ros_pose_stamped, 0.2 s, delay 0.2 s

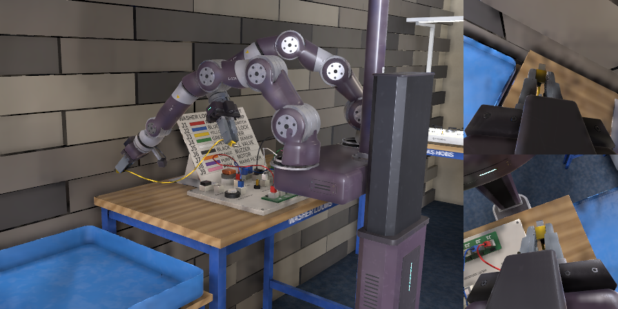R 339 130 221, -58 25 -77, 21 96 16, 17. L 692 281 101, 73 11 -68, 25 -96 12, 17. Base. Camera -642 1269 479, 64 -74 -20, -76 -65 1
right_pose: {position: {x: 0.3390, y: 0.1301, z: 0.2213}, orientation: {x: -0.077, y: -0.939, z: -0.110, w: 0.318}}
right_gripper: {position: 0.0171}
left_pose: {position: {x: 0.6921, y: 0.2813, z: 0.1015}, orientation: {x: 0.905, y: 0.140, z: 0.402, w: 0.004}}
left_gripper: {position: 0.0169}
base: {forward: 0.0000, left: 0.0000, turn_left: 0.000}

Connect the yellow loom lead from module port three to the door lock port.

right_pose: {position: {x: 0.3309, y: 0.0707, z: 0.2432}, orientation: {x: 0.076, y: -0.953, z: -0.197, w: 0.218}}
right_gripper: {position: 0.0000}
left_pose: {position: {x: 0.6589, y: 0.2318, z: 0.1627}, orientation: {x: 0.896, y: 0.269, z: 0.340, w: 0.093}}
left_gripper: {position: 0.0000}
base: {forward: 0.0000, left: 0.0001, turn_left: 0.000}
